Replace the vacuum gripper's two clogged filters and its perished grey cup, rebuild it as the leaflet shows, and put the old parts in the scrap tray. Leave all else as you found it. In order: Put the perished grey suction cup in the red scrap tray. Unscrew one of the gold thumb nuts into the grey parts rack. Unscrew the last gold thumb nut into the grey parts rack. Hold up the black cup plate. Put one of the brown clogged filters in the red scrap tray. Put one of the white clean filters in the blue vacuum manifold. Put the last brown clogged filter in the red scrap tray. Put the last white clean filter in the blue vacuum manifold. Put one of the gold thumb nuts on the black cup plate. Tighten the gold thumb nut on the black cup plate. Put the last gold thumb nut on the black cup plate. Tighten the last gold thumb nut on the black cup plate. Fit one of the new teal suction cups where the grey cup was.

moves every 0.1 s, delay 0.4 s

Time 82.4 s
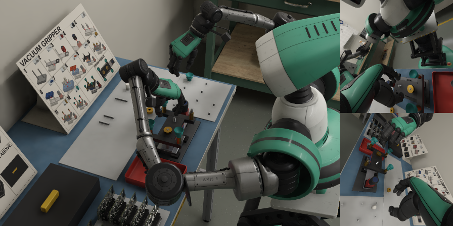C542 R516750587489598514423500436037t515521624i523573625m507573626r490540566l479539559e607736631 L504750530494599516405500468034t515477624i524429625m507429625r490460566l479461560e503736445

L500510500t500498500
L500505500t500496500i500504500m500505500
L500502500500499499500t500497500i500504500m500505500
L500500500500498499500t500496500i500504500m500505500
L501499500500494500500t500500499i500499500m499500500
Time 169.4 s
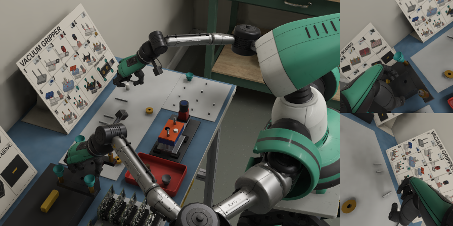C542 R468776599496597524402501479015t517525606i517568607m506543574r490541566l479539559e574740618 L446762483501600501594500465050t515487624i524422625m506422625r490457556l478459551e521727407

hold
R500499500
hold
R501500500
R501504499
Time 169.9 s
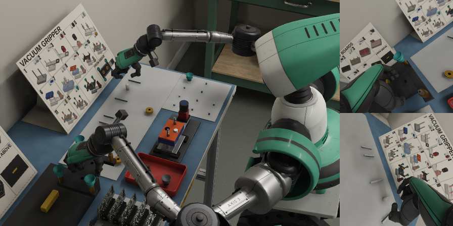C542 R465780614495597524402501479015t517525606i517568607m506543574r490541566l479539559e574741618 L446762483501600501594500465050t516487624i524422625m506422625r490457556l478459551e520727407

R500509499
R500515499
R500519499
R501515499
R501509500
R501504500
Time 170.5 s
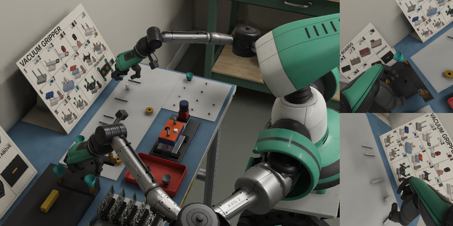C542 R465783614495597524402500479015t517525606i517568607m506543574r490541566l479539559e574741618 L446762483501600501594500465050t516487624i524422625m506422625r490457556l478459551e520727407

hold
hold
hold
Rt500505500i500495500
hold
